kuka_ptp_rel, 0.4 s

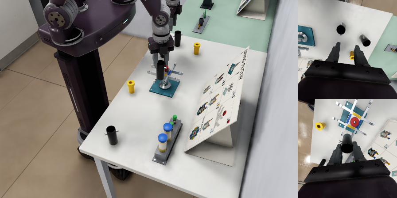R joints -28 22 33 94 0 31 72, 396 -13 203, 0 0 -100, 70 72 -1, 35. L joints 28 11 35 127 1 7 -19, 271 299 182, 0 0 -100, -17 99 0, 44. Torso joints 826. Base. Camera 858 -773 920, -39 56 -73, 84 55 -3

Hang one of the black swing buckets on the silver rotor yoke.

R: PTP_REL {A1 -0.01, A2 0.49, A3 0.18, A4 -0.28, A5 0.42, A6 -0.46, A7 -0.56}
R: GRIP(28.9)
L: PTP_REL {A1 0.05, A2 0.05, A3 0.00, A4 -0.07, A5 0.11, A6 0.03, A7 -0.16}
